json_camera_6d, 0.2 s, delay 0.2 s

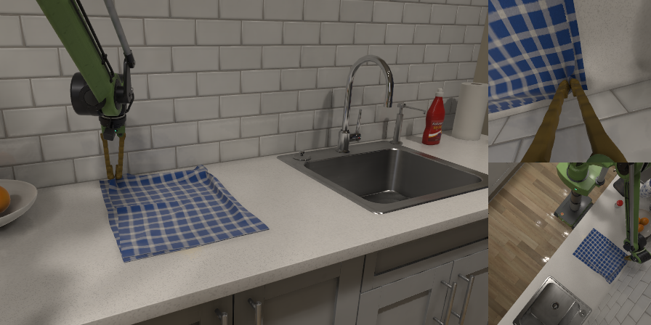R -370 31 1116, -13 87 48, -92 7 -38, 2. Camera 1352, 1 -94 -33
{"arm": {"position": [-0.370, 0.031, 1.116], "rotation": [0.366, 0.495, -0.788, -0.921, 0.073, -0.382], "gripper": 0.002}}

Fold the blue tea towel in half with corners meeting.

{"arm": {"position": [-0.376, 0.046, 1.114], "rotation": [0.366, 0.494, -0.789, -0.921, 0.071, -0.383], "gripper": 0.005}}
